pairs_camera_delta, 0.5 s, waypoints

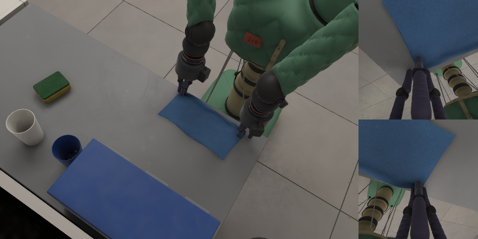R 10 -94 1006, -19 58 80, -89 24 -38, 6. L 204 38 949, -7 47 88, -81 -54 22, 26. Camera 857, 7 -47 -88

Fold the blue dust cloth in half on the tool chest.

R: position x=+5 y=-4 z=+1 rotation rx=-12.2 ry=-7.7 rz=+2.6 grip=+1 | L: position x=+0 y=-1 z=+0 rotation rx=-0.1 ry=+0.0 rz=+0.0
